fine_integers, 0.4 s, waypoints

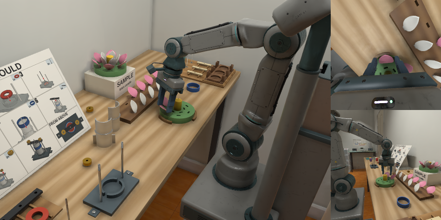R 361 31 56, 6 15 -99, 90 -44 -1, 51. Camera -120 901 649, 41 -75 -52, -86 -51 6
36058,3110,5573,-25862,-16016,-2023,5091

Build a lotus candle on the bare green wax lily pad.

36629,3012,9879,-26687,-14838,-1991,5091
